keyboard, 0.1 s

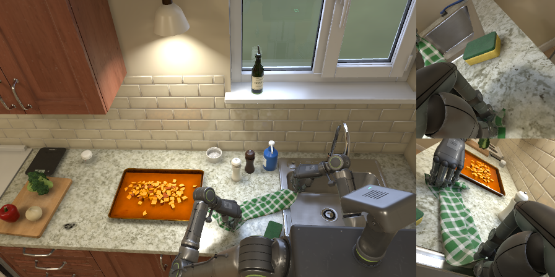R 339 1267 980, -18 98 -2, -93 -16 33, 0, tips 17 45 149, 26 61 150, 4 58 149, -15 58 144, -33 60 130. L 22 1361 859, 0 100 0, -100 0 -4, 0, tips 18 -46 149, 26 -61 150, 5 -59 149, -15 -58 145, -33 -60 130. Camera 2292, -4 68 73, 100 7 0

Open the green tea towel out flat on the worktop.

R> a2 r6 w2 L> a4 r14 s2
